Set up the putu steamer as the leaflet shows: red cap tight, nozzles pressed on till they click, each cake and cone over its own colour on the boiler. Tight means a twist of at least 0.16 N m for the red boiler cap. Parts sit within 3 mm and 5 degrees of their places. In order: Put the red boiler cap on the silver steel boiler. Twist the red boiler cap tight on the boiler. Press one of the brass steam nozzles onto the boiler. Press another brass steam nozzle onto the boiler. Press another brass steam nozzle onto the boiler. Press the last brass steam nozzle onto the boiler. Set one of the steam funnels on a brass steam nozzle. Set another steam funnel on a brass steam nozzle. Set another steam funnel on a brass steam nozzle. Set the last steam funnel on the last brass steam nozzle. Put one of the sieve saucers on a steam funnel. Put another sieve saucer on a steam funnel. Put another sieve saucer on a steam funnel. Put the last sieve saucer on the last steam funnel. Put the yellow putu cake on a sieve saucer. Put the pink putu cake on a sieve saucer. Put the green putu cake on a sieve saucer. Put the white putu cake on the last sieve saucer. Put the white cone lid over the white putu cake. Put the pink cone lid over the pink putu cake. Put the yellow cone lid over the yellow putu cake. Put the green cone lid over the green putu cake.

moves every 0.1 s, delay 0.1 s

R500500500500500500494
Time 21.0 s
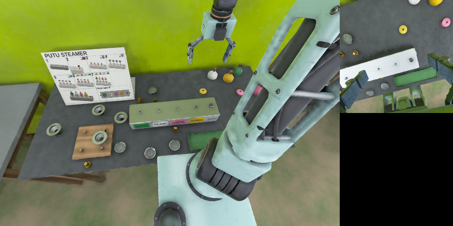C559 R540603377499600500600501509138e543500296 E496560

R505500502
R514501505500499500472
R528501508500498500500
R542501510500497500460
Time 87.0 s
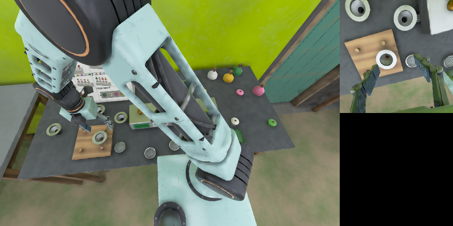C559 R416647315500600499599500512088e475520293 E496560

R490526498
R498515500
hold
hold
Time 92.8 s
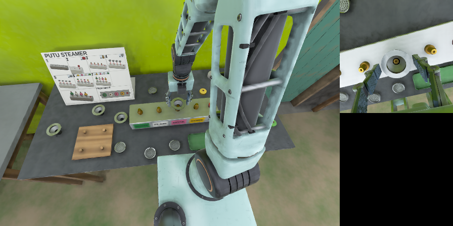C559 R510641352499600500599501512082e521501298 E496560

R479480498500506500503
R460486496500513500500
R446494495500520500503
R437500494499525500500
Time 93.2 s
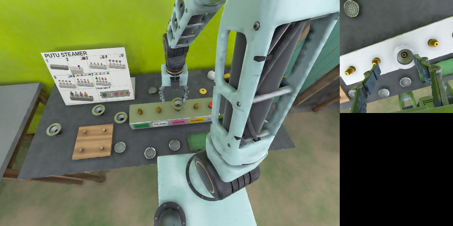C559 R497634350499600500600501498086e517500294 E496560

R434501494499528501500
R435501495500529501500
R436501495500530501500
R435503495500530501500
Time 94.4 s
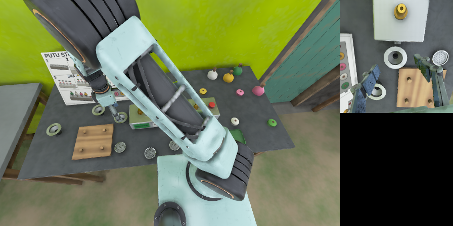C559 R432657344501600500539500408088e474525300 E496560

R501504501500501501500
hold
hold
R501507500
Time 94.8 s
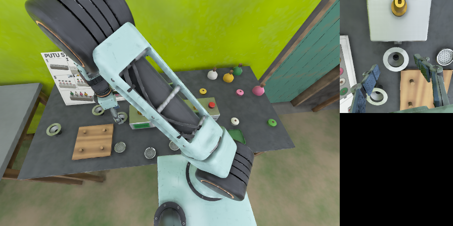C559 R432659344500600500537501407088e474525301 E496560

R502515501
R501520501
R500519501
R500514500
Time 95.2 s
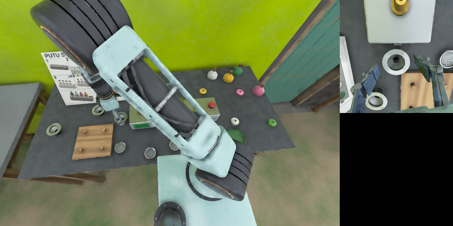C559 R432665344500600500537500407088e471529303 E496560

R500508500501500501479
R499503500
R500501500500500500500
R500500500
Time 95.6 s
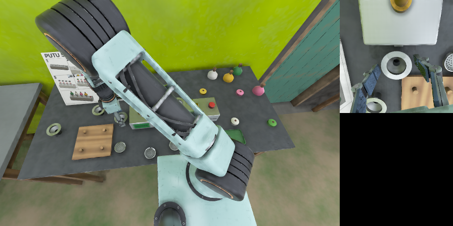C559 R432668344499600501537501407076e470530304 E496560

hold
R500500500
R500498500500500500496
R500489500
R501476500
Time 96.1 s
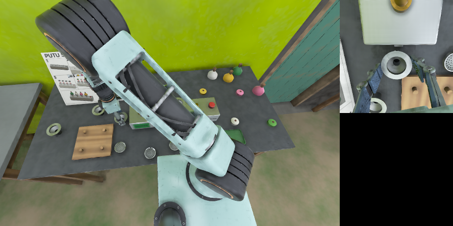C559 R432668344500600501537501407071e471529303 E496560

R505458499
R510444500
R518438502
R527442503
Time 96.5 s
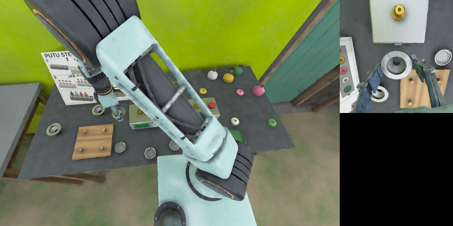C559 R435648344499600501538502407071e482516296 E496560

R539453504
R550463505
R561476506
R565487507
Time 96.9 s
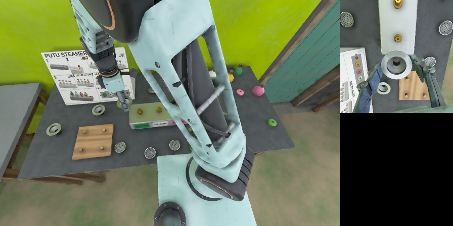C559 R453629346498600501538502407071e499505291 E496560

R568495508
R567498508
R568500508
R567500507
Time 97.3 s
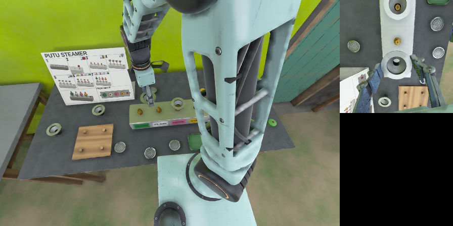C559 R479627349499600501538501407071e510500289 E496560

R566500507
R565499506
R564500506
R565503506
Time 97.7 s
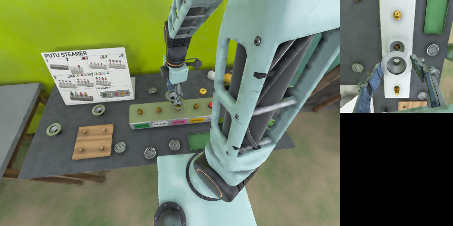C559 R511627353498600501538501407071e522498288 E496560

R560511505
R550519504
R529521503
R512519502
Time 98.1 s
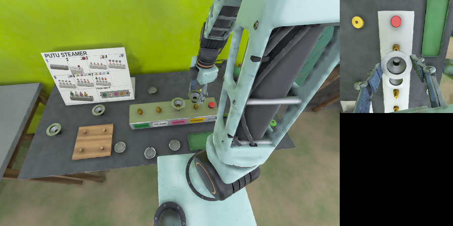C559 R534632355499600501537501407071e524500295 E496560

R502512501
hold
R499500500
hold
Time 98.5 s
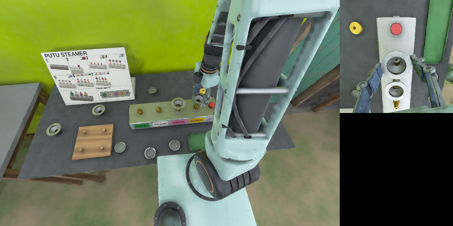C559 R535637355500600501538501407071e523501298 E496560

hold
R500501501
R500502501e495502503
R499506501
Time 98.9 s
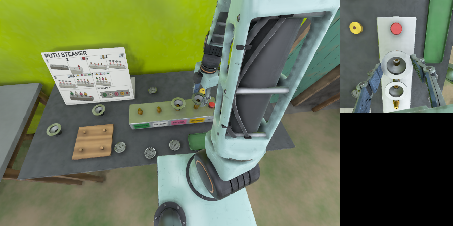C559 R535637355499600501537501407071e522501298 E496560

R499509500
R500511499
R501511500
R500511500
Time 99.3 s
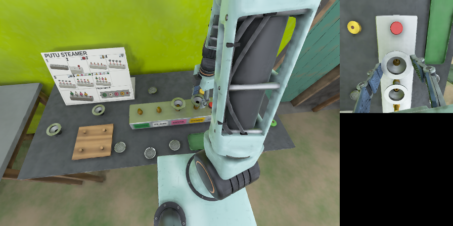C559 R535641355499600501538501407071e521503302 E496560

R500510499500500500514
R500505499500500500511
R500501500
hold
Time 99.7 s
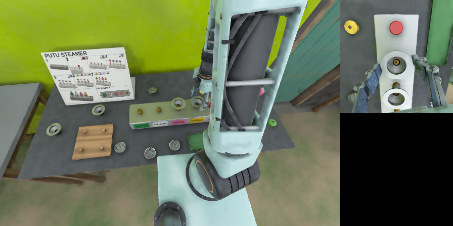C559 R535644355499600501537501407082e521504304 E496560

R500499500
R499490500
R495481499
R480477500
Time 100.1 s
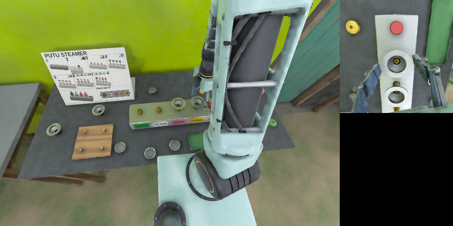C559 R534640355499600501538501407082e521502301 E496560

R463479501500500500504
R448486502
R439494503500500500503
R435499502
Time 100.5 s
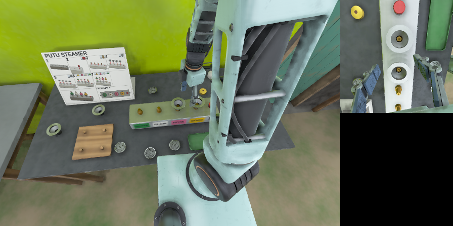C559 R514634356500600501537501407088e516501294 E496560

R436500501
R437500500
R437500500
R437499500
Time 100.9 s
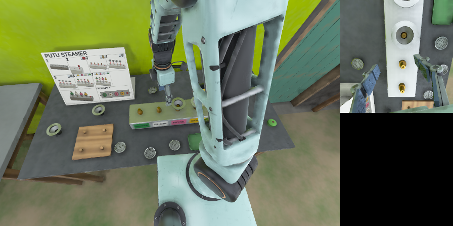C559 R490634356500600501537501407088e509502294 E496560

R438499500
R437499501
R436500501
R437500501
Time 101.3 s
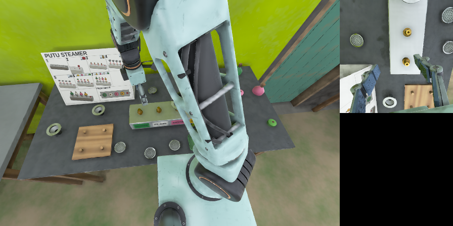C559 R459633356500600501537501407088e494509296 E496560

R436499501
R435499502
R436501502
R438504502
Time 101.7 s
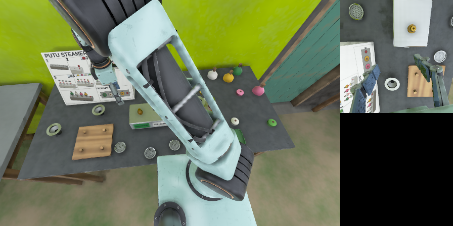C559 R431633356500600501537500407088e480518298 E496560

R439509503
R440518502
R445528501
R459539500
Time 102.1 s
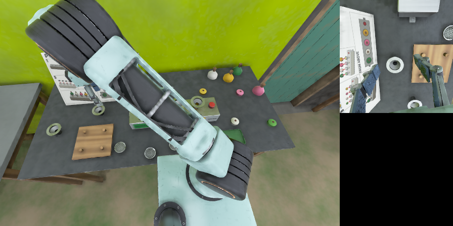C559 R406640356501600500537500407088e465536302 E496560

R472547500
R486541501
R495529502
R500514502
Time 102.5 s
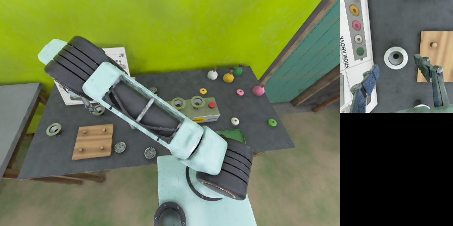C559 R398657356500600501537500407088e458549305 E496560

R501505501
hold
hold
R500507500
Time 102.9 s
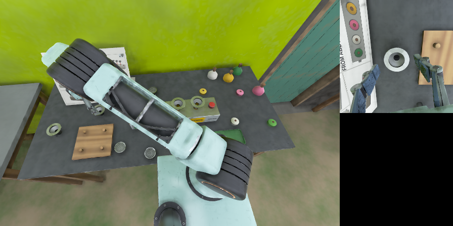C559 R398658356500600501537501407088e458549305 E496560

R501515499
R501520498
R500520498
R499515499
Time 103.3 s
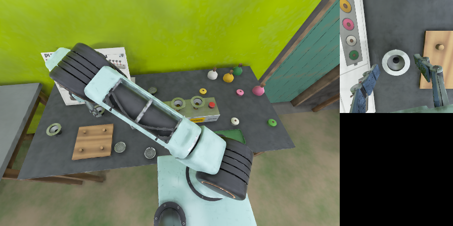C559 R398666356500600501537501407088e457553306 E496560

R499509500500500500479
R500504501
hold
R500500500
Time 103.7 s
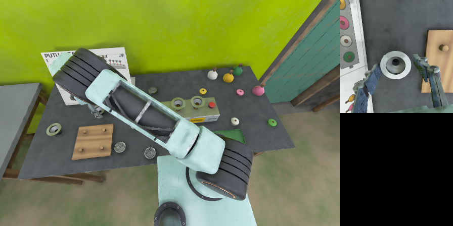C559 R398668356500600501537501407071e456555306 E496560

hold
hold
R500499500
R500490500
R501478500
